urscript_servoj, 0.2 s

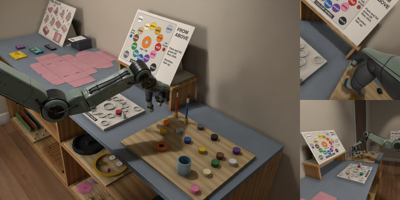R joints 26 39 71 18 -76 -26, 766 -251 103, 3 1 -100, 100 2 3, 21, tips 19 28 149, 20 85 150, 8 52 89, -13 48 79. Torso joints 560. Base. Camera -131 -1004 831, 64 57 -51, 67 -74 2
servoj([0.4582, 0.6863, 1.2445, 0.3084, -1.3229, -0.4616])
rq_move(208)
set_thumb([0.019, 0.028, 0.149])
set_index([0.020, 0.085, 0.150])
set_middle([0.008, 0.052, 0.089])
set_ring([-0.013, 0.048, 0.079])
set_torso([0.560])
set_base([0.000, 0.000, 0.0000])

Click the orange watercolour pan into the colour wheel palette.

servoj([0.4904, 0.7485, 1.1039, 0.2894, -1.2281, -0.4490])
rq_move(207)
set_thumb([0.020, 0.028, 0.149])
set_index([0.019, 0.085, 0.150])
set_base([0.000, 0.000, -0.0001])
